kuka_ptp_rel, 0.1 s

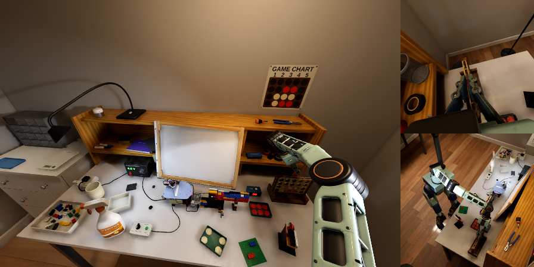R joints 17 70 47 53 -87 80 105, 744 -147 239, 17 -62 -77, -96 -28 1, 5. Torso joints 404. Base. Head 22 30. Camera 4 169 825, 80 32 -50, 38 -93 0

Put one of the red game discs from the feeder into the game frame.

PTP_REL {A1 -0.17, A2 0.22, A3 -0.05, A4 -0.49, A5 0.05, A6 0.15, A7 -0.04}
GRIP(0.0)
